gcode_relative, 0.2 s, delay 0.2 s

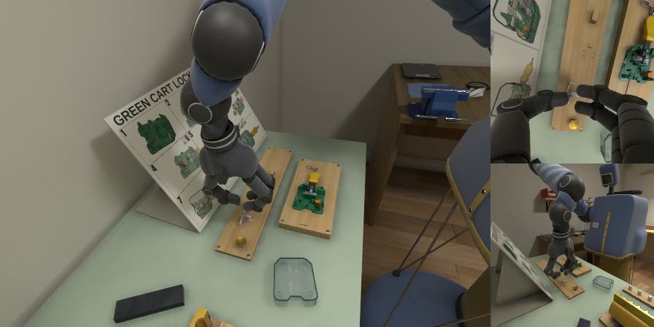R 644 169 51, -9 -15 -98, -99 -5 10, 9, tips 0 -17 159, 15 16 160, -15 15 160. Camera 487 543 475, 28 -74 -62, -95 -30 -8

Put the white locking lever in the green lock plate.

G91 G1 X0.0 Y0.2 Z0.0 A0.0 B0.3 C-0.5 S9.3
